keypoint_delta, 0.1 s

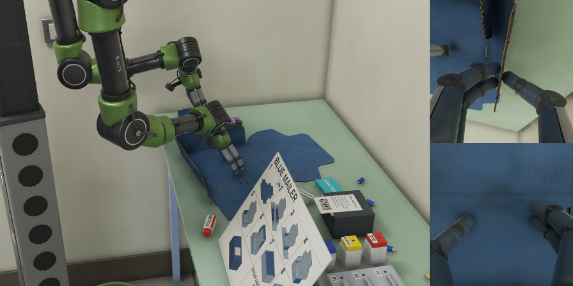R 52 1021 1716, 37 92 13, 43 -4 -90, 77, tips 0 -47 146, 12 46 147, -12 48 146. L -55 907 1872, 24 97 1, -40 9 91, 2, tips 0 10 142, 12 -9 144, -12 -10 145. Base. Camera 1043, 0 48 87, 100 0 0

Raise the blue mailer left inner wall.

R499515494499500496495502504t500504500i500501500m500503502 L471495543511500517545482468t500515502i500488502m500486500 B500500500
